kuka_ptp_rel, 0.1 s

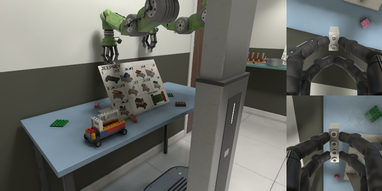R joints 1 -5 69 54 64 -152 -122, 539 -206 333, 7 0 -100, -99 -9 -7, 10, tips 19 -12 146, 18 13 146, -18 13 146, -18 -12 146. L joints -8 -3 63 47 51 -135 -18, 540 135 262, 1 0 -100, -23 97 -1, 11, tips 18 12 147, 18 -15 146, -18 -7 144, -18 7 144. Torso joints 842. Base. Camera -432 781 413, 69 -66 -31, -69 -72 0

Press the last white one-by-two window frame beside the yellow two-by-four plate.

R: GRIP(0.0)
L: PTP_REL {A1 1.02, A2 -0.30, A3 2.70, A4 -0.79, A5 2.45, A6 -3.26, A7 -1.40}
L: GRIP(0.0)
